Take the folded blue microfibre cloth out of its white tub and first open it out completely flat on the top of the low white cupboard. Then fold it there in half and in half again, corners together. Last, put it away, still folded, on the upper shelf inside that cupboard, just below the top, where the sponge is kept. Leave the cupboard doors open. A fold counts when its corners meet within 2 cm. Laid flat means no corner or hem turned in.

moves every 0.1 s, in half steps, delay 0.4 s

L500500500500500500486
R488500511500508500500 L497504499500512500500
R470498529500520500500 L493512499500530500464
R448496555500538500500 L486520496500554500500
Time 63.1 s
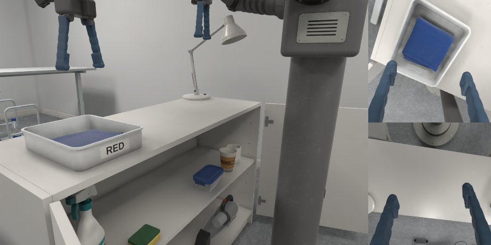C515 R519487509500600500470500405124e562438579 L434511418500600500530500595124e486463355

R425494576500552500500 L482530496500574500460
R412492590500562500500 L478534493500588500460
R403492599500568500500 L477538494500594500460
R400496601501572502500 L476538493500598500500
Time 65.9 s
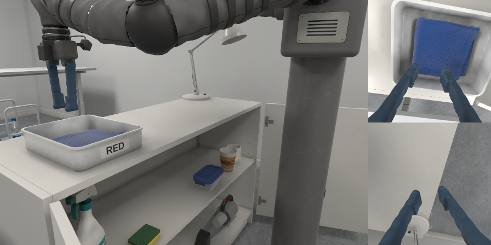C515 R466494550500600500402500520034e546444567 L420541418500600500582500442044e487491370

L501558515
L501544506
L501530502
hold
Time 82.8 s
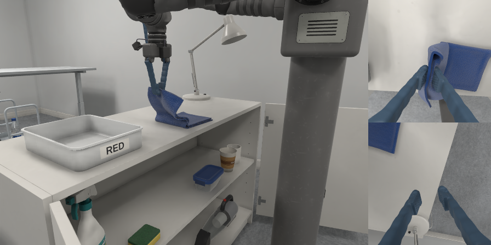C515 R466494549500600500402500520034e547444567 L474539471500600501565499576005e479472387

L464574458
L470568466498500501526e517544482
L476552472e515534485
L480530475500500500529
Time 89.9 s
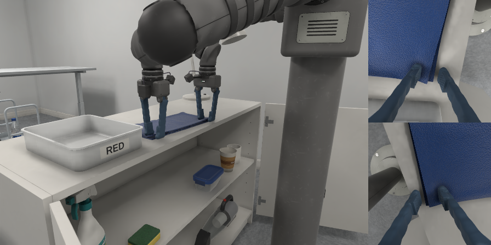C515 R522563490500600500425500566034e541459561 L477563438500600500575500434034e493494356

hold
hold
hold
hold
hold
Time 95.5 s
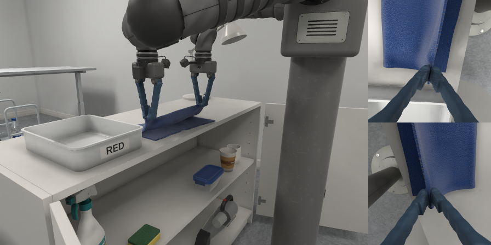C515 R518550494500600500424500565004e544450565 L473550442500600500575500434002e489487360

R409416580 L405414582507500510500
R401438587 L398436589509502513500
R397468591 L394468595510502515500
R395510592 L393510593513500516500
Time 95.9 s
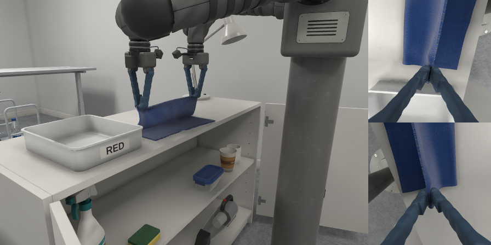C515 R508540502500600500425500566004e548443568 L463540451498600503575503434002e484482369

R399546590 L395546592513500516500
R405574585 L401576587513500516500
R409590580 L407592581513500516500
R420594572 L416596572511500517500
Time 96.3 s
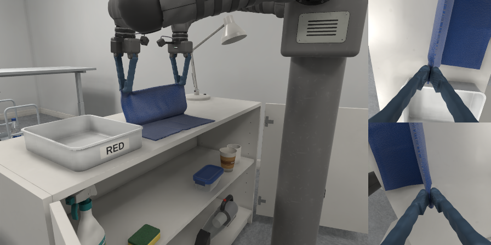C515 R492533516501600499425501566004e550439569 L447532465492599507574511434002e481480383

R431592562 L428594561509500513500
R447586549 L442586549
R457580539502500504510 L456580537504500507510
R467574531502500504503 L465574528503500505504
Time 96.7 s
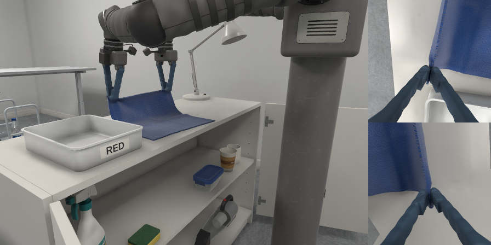C515 R480543527502600499425502566004e547446567 L434542477487598513574518435002e482485394

R473566526502500504536 L471566522502500504538
R476546519 L476546519
R480522518 L480522518502500504500
R475492520 L482492517504500507500
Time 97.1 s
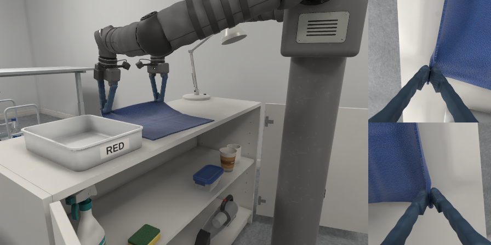C515 R471557536501600499425501566004e542458563 L425556485484597516573523435002e485491408

R475470520 L484470513507500510528
R492444506500500500497 L501444497
R517424484500500500494 L523426479506498506494
R538424466 L542426464
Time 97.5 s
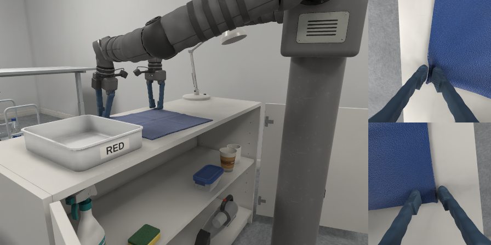C515 R468562538500600500425500566040e541462561 L422562488483597516572524435020e487492413

R548438459 L549440456
R539462468 L538464466
hold
L511492492
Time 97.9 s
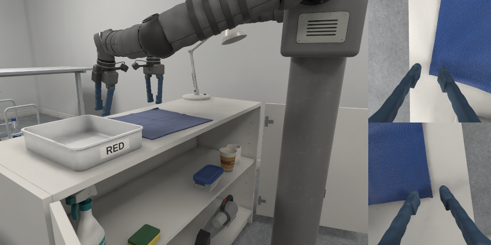C515 R468552538499600500425499566040e542456562 L423552486478596519572529437034e485491405

hold
L502498499
hold
hold
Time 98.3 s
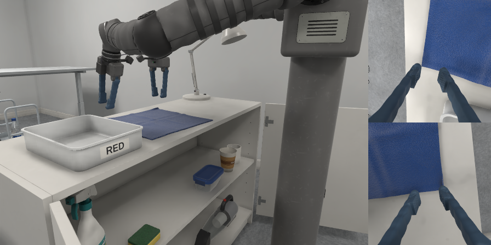C515 R472547534500600500425500566034e544452565 L428547482478596520572530437034e484491397

hold
R518498483 L518498483494500494500
R538496466 L538496466489500488500
R567492442 L565494443482500480500
R587490424 L583492426478500476500
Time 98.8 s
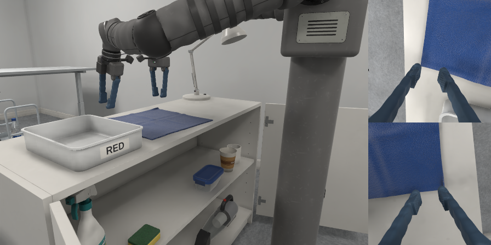C515 R472547534500600500425500566034e544452565 L428547482478596520572529437034e484491397

R599490413e517470516 L596492417473502471500
R605492408 L602492411473502471500
R607496407 L605496408478502476500
R609498406 L606500405486500482500
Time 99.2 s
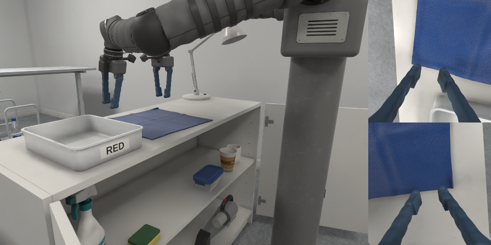C515 R480547527500600500425500566034e546449567 L435546476486598513574519435034e483490393

R609502406 L608502404
R609506406 L609506403
R607508407 L609508403
R606508410 L609512406
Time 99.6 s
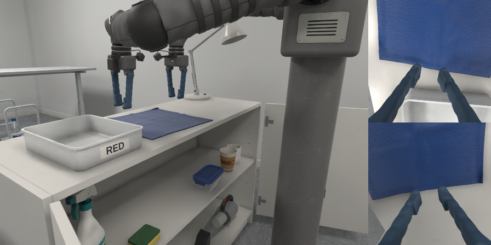C515 R494546515499600500425499566034e548446569 L449545464497600503575504433034e483488387

R593508419 L595510418
R576506435 L578508434
R550504458 L552506457
R526502477 L530504475
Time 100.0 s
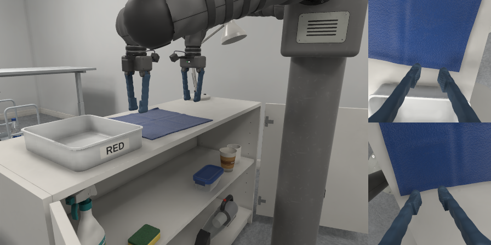C515 R512547498499600500425499566034e546446567 L467546447499600501575501434034e487487366

hold
hold
L502500499
hold
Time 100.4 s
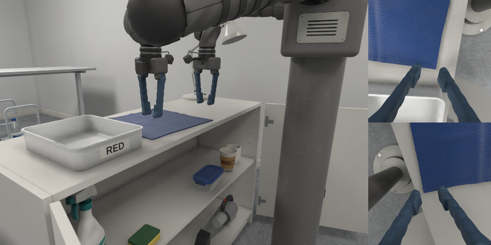C515 R522547490500600500425500566034e543448563 L476547439499600501575501434034e490486356

R500506500 L500504500
R502530499 L502528499
R506556499 L503556496
R508576498 L504578495
R508582498 L504582495
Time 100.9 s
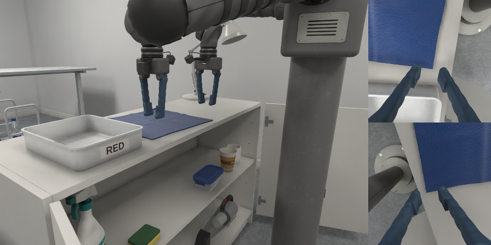C515 R522547490500600500425500566034e543448563 L477547439500600500575500434034e490486356

R506572499 L504572495
R504558500 L503558496
R502538499 L502538499
hold
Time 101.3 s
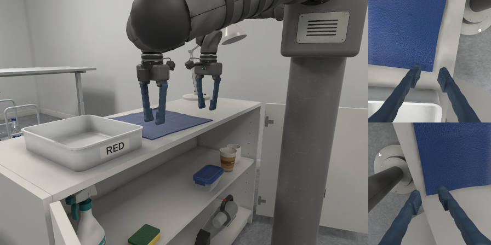C515 R523555489500600500425500566034e541455562 L478555438501600500575500434034e492491356

R500508500 L500508500
R500506500500500500500
hold
hold
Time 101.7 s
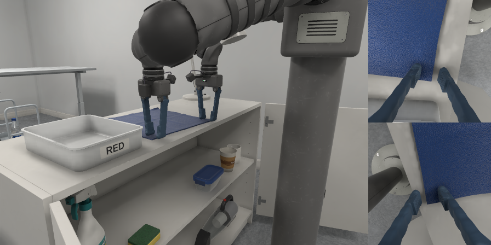C515 R524564489500600500425500566034e541460561 L478564438500600500575500434034e494495356

R500504500499500498466 L500504500499500498466
hold
hold
hold
hold
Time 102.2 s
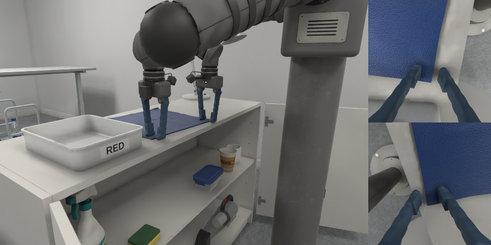C515 R524564489499600500425499566034e541460561 L478564438500600501575501434034e494495356

hold
R496490505 L495490503
R487468514 L486468512
R471438527 L470440525
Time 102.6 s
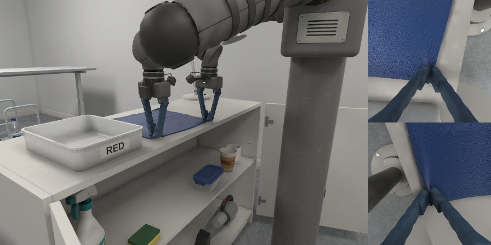C515 R524564489500600500425500566003e541460561 L478564438500600500575500434001e494495356

R455410540 L454412541501500502500
R441396552 L440396553502500504500
R430390560 L431390562503500505500
R423394568 L423392568506502508500e460454565
R419398573 L417398574507500510500e464458569
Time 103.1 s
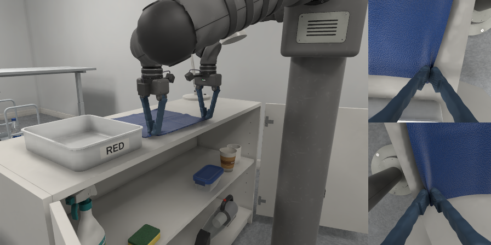C515 R521559491500600500425500566003e543454564 L475559440501600500575500434001e491491359

R413416578 L411416579510500510500e470470575
R405440585 L401440587510500510500e474482584
R399476588 L399476590511500512500e483506588
R399516590 L397516591512500514500
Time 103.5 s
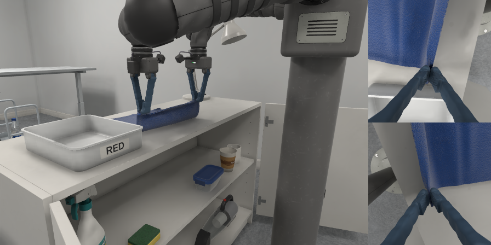C515 R511543501500600500425500566003e548443569 L465543449498600502575503433001e485484368

R402550588 L402550588513500516500
R408576583 L406576584513500516500
R417582574 L417584574511500517500
R431578562 L428578561510500515500
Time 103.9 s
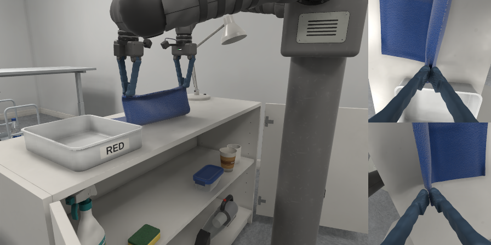C515 R498534512501600499425501566003e551439570 L452534461494600507574509434001e482482378

R449558545 L447560544509500513500
R469536528
R486518512 L484518513
hold
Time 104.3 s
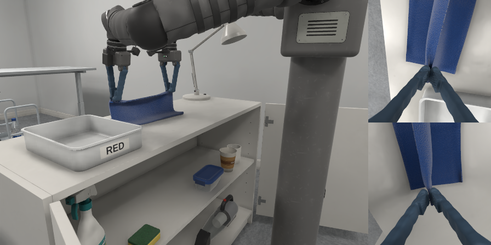C515 R482544526501600499425502566003e546448567 L436544475487598513573519435000e483490394

hold
hold
hold
hold
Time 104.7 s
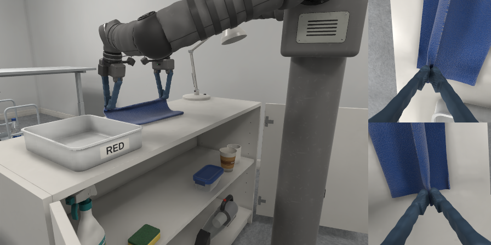C515 R477550530500600500425501566003e545452566 L431550480483597516572524435000e484492397

hold
hold
hold
hold
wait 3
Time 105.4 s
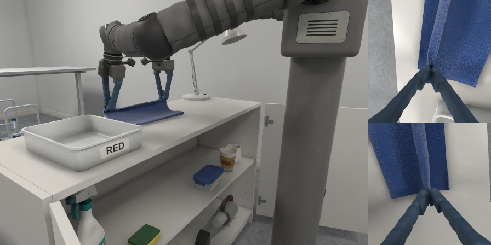C515 R477550530500600500425500566003e545452566 L431550480482597517572524435000e485493397

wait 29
R494516506 L495514503
R486530512 L489530508
R480546518 L484546513
R476552519 L482552517
R478552518 L481552515
R480548518501500502500 L482546514
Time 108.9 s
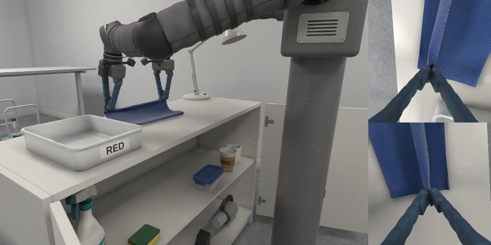C515 R477551531500600500425500566003e545453566 L431551480482597517572524435000e485493398

R486534512 L487534509
hold
R496508502
hold
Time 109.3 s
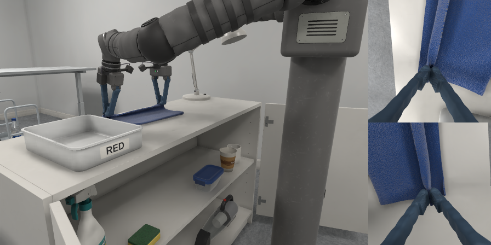C515 R474559534501600500425501566003e543459563 L428559482483597516572524435000e486495403

hold
hold
R496500505500500500531 L496500505500500500534
R490496507500500500537 L492498506500500500540
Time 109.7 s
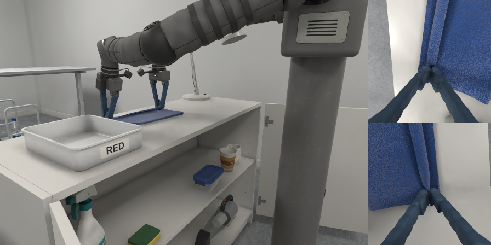C515 R472562535500600500425500566003e542460563 L427562483482597517572524435000e487496404

R482490514 L486490512502500504500
R478478518 L484478513506500506500
R482456517 L488456511
R493436508 L498436501
R523428488 L521428475495500496500
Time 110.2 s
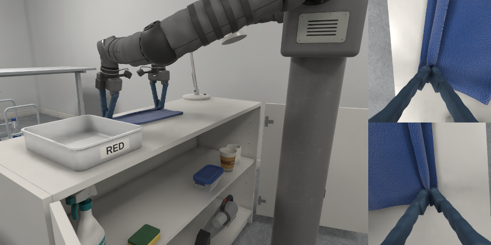C515 R471562536500600500425500566017e542461562 L426561484482597517572525435000e487495405

R549430469 L542430451488500486500
R564444459 L551444439483500482500
R560458464 L549458442484500483500
R542474473 L533476460489500488500
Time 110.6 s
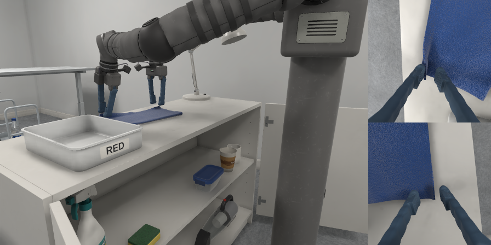C515 R470554537500600500425500566040e542456563 L425554484480596518572527436040e485493403

L519488476
hold
hold
L502500499
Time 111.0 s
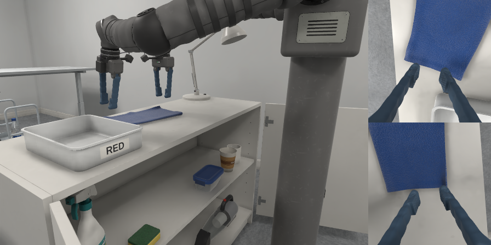C515 R479546532499600500425499566040e547449568 L432546476487598511573517434040e483490397

hold
L500504500499502498500
L502520499494506494500
L504542495489510488500
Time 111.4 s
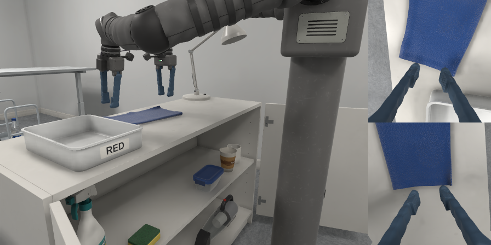C515 R480546531500600500425500566040e547448568 L433546475489599510574515434040e483489397

L507562492484514483500
L509570491482516483500
L508566489486512487500
L510558490
L511544487496504497500
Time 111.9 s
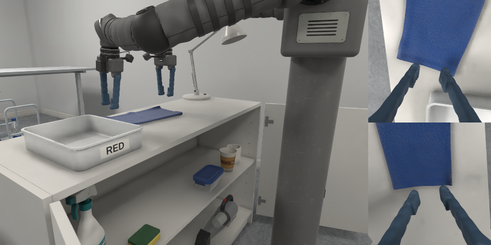C515 R480546531500600500425500566040e547449568 L433549474493599507572510432040e484490401

L515532485
L516518483
L517508482
L518502479
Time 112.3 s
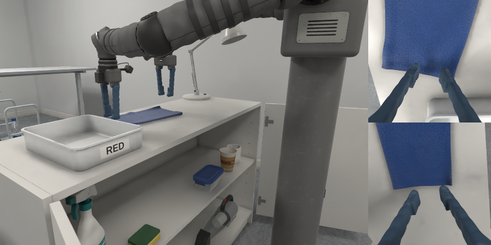C515 R480546531500600500425500566040e547449568 L435559473500600500568500427040e485492405

L519496481
L514482484
L507464492
L490444510
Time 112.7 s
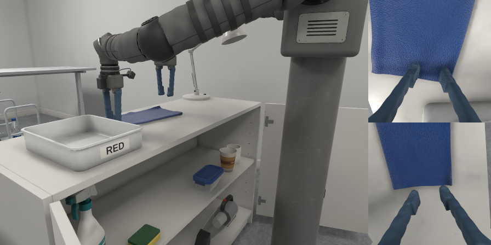C515 R480546531500600500425500566040e547449568 L437562471500600500568500426040e485494403

L474430528
L464428542
L462434543
L474454532
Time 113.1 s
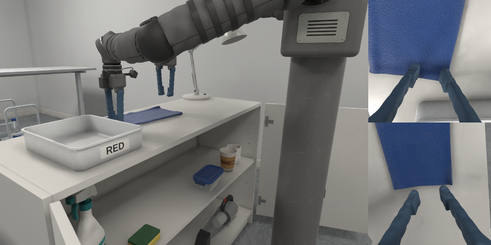C515 R480546531500600500425500566040e547449568 L439560468500600500568500426040e485494398

L484474517
hold
hold
hold
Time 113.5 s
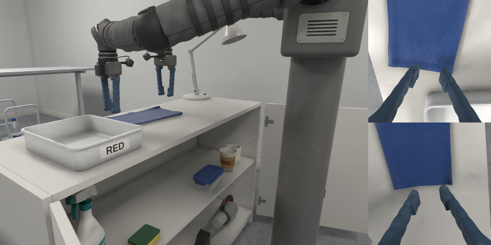C515 R480546531500600500425500566040e547449568 L434548474500600500568500426040e483486407

hold
R490520510500502500500 L500500500500482500497
R478542518500504500500 L500502500500462500495
R470562525500506500500 L499502503500436500500
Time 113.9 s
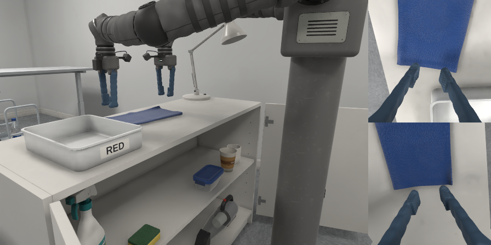C515 R480546531500600500425500566040e547449568 L433546475500600500568500426040e483485408

R468568524500506500500 L499502503500418500500
R473562521 L500502504500408500500
R480554518 L502502504500404500495
R486544512 L502502504500402500500
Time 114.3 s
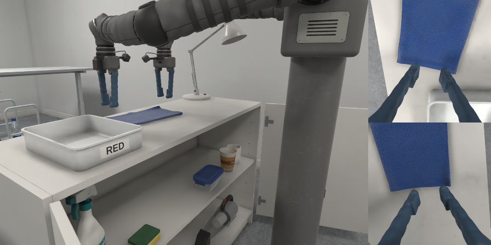C515 R477550533500600500426500568040e546452567 L433546475500600500578500437040e483485408

R488534511 L502502504500400500500
R490526510 L502502504500400500500
R493522508 L502502504500400500500
L502502504500400500500e496486500
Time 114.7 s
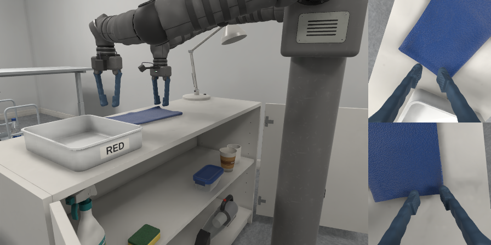C515 R474559536501600500428501569040e544459565 L433547476500600500598500482030e483484408

R496504502 L502502504500404500500
R498476501 L499502503502414499500
R498448501 L499502503502430499500
R499410507 L501502502502452499500
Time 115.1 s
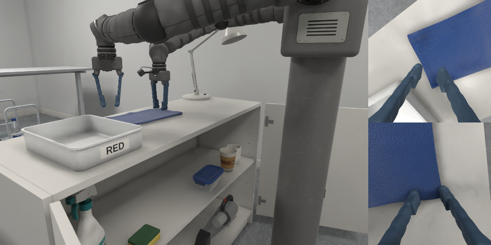C515 R473563537500600500428500569040e543461564 L433547476500600500594500534030e482483409

R503382514 L501500502
R503366528
R507362539
R507362551
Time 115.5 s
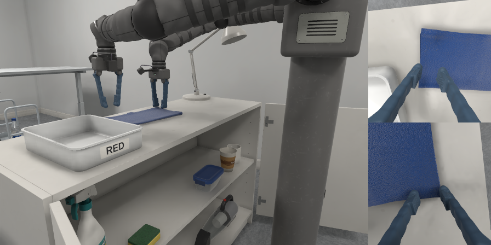C515 R472557537500600500428500569040e544458565 L433547477500600500572500569030e482481408

R506364558
R504366563
R503368569
R501370574
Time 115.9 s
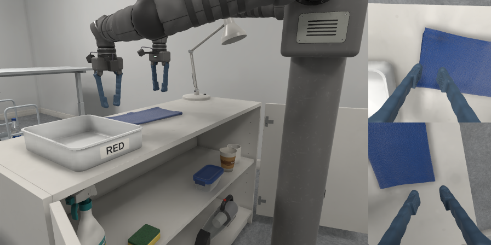C515 R473536542499600500428500569040e548445569 L433547477500600500569500572030e482481408

R500372577
R500374577
R501376574
R501390565
